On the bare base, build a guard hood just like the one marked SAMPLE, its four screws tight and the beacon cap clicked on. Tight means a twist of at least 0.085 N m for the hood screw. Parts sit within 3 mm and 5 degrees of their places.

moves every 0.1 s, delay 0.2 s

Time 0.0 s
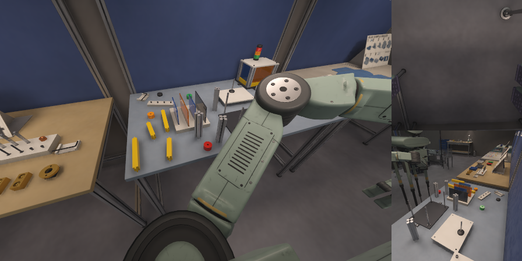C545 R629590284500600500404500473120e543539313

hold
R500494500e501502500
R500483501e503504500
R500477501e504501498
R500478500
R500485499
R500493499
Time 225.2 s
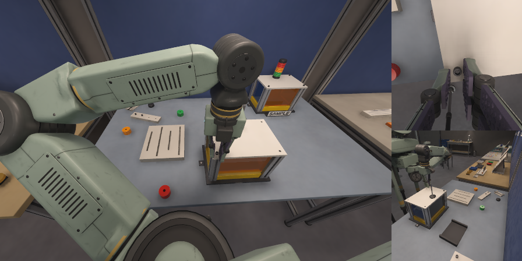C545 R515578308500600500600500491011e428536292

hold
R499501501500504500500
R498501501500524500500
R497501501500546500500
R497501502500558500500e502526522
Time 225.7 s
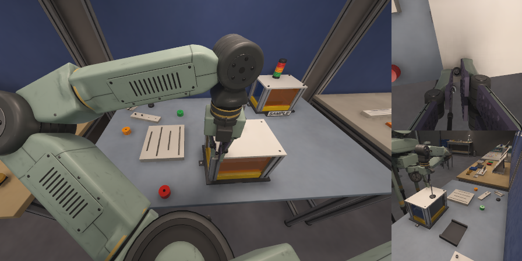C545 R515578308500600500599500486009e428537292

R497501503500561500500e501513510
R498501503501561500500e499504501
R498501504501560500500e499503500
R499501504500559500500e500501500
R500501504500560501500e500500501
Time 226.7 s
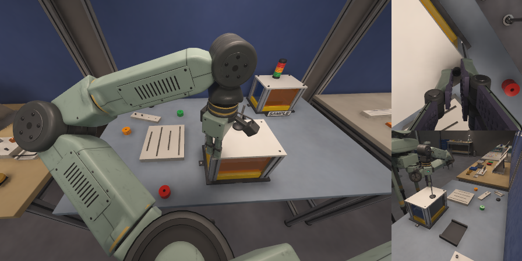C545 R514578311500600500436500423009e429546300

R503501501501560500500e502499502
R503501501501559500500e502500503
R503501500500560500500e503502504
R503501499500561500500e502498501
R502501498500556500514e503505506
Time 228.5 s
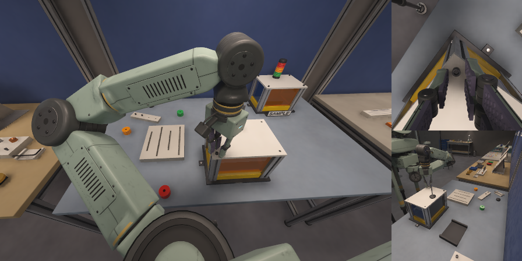C545 R516578311500600500435500576019e432548304

R460491539500472500500e479486462
R457495543501469500500e483494470
R457497544501468500500e489497479
R457497544500468500500e493496484
R456497544500468501500
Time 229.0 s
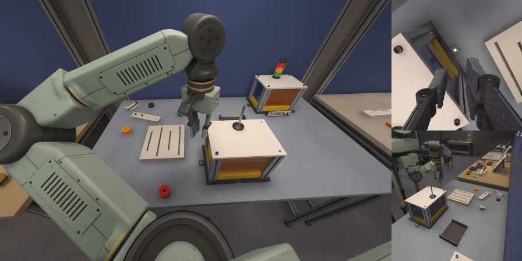C545 R500573327501600500410501543022e424543290

R456498542501468501500
R454500542501468501500
R453505543501468501500
R454510543501468501500
R456516544501468501500
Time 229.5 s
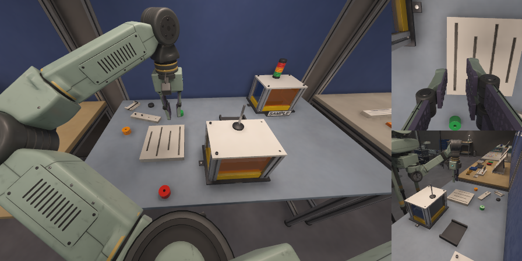C545 R479571347501600499400501492022e421541285

R459520542501470501500
R461525541501470501500
R462527539501470501500
R462529539501471501500
R462529539501471501500
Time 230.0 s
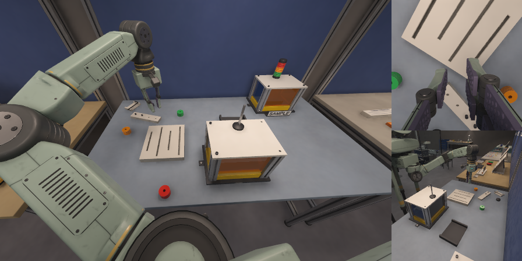C545 R455579370501600499421500439022e423544291

R462530539501470501500
R462530539501470501500
R464528538502472501500
R465527537501473501500
R473527529501479501500
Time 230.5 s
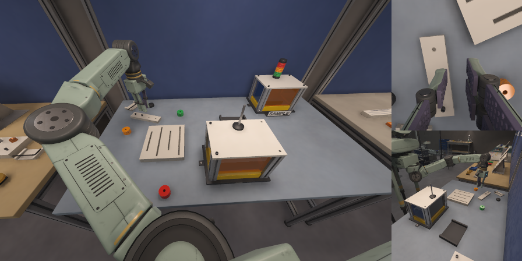C545 R432595392501600499468499405022e429552304

R483526519501486501500
R492518510501493502500
R498508504
R501501502501500501500
R501500501
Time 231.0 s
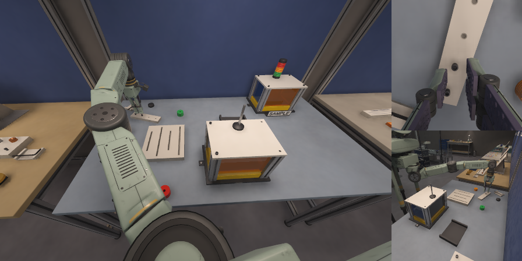C545 R419608404501600499501499400022e441560317

R501501501
R501510501
R501522501
R500521501
R499512501
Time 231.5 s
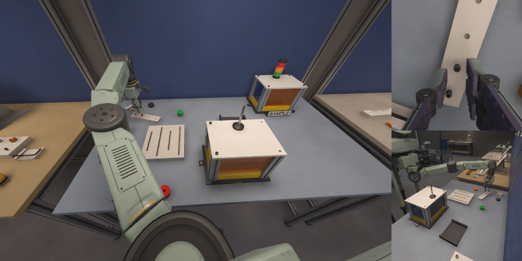C545 R420610404500600500501500400022e440561317

hold
hold
R500500500500500500485
hold
hold
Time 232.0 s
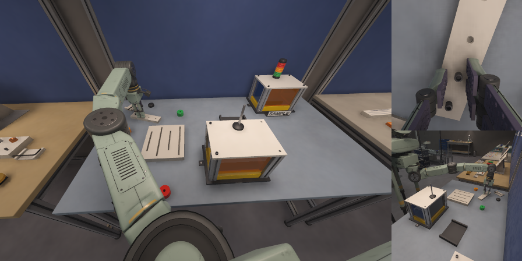C545 R420616405500600500501500400022e439564317

hold
hold
hold
hold
R500495500500500500497
R500488500
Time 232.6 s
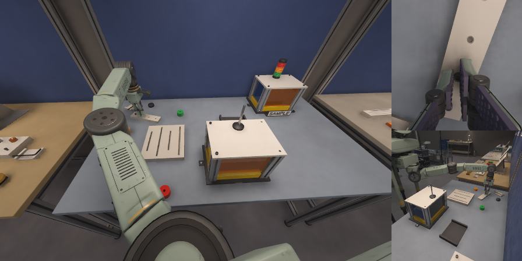C545 R420616405500600500501500400007e439564317

R500483500
R500482500
R500488500
hold
hold
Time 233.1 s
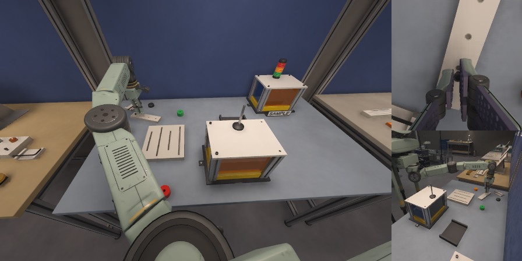C545 R419610405500600500501500400006e441561318

R517493494500490500500
R534485488500480500500
R545478482500473500500
R550477479500469499500
R552477478500467499500e491475481
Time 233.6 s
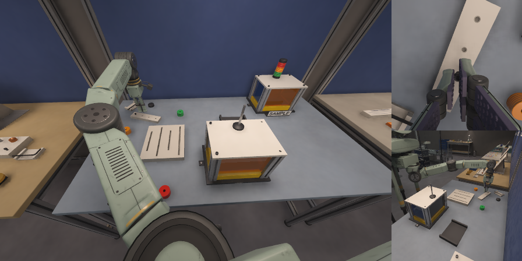C545 R424606403500600500511500401005e437557313

R552476477499466499500
R554475477499465499500
R555476478499466499500
R555477479499467499500e506486497
R557478479500466499500e507489500
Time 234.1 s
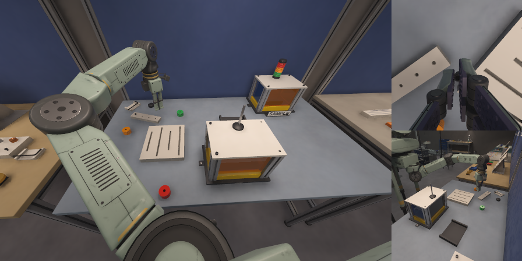C545 R454593391499600501568501427005e432545304

R557483479500465499500e508495505
R559486478499465499500e511494507
R559489477499465499500e512497510
R559489476499465499500e514497512
R557490476500465499500e515500514
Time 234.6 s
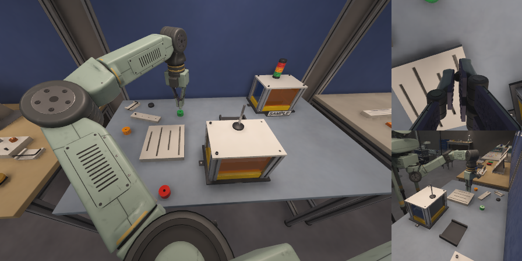C545 R481583381500600501597501474005e437539304

R557491476500465499500e519496514
R556492476499466499500e523496516
R559491476499465499500e527499519
R557492477500465500500e530497518
R558492477500464500500e534496518
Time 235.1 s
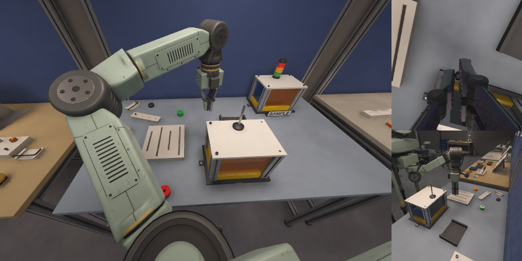C545 R511578368500600501593500537005e446537311

R557492478500465499500e536495517
R557492478499465499500e539499518
R555493478499466499500e540495513
R551496478500468499500e538489506
R536502484500476500500
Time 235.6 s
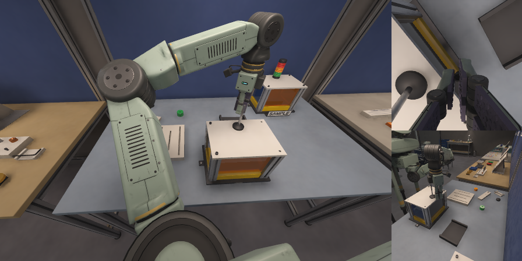C545 R545573355500600500547500589005e464535321

R523508490500485499500
R509508497
R502503499
R500500500500500500500
hold
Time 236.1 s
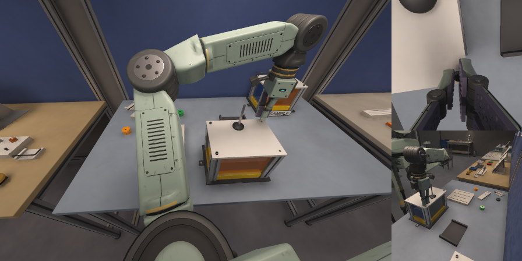C545 R562574347500600500511500599005e477531323

hold
R501502500
R503505499
R503508500
R502508501
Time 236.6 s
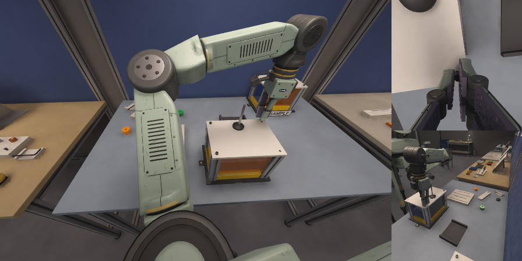C545 R562575347500600500511500599005e477531323

R500505501
hold
hold
R500502502500525500500
R500502502500550500500
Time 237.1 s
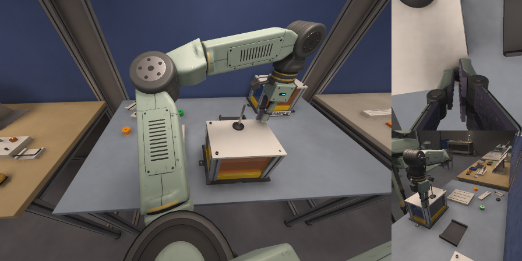C545 R563577347500600500511500599005e478532323

R500502502500560499500
R501501502500561499500e502523512
R501501502501561500500
R501501502501563500500
R501502502500561499500
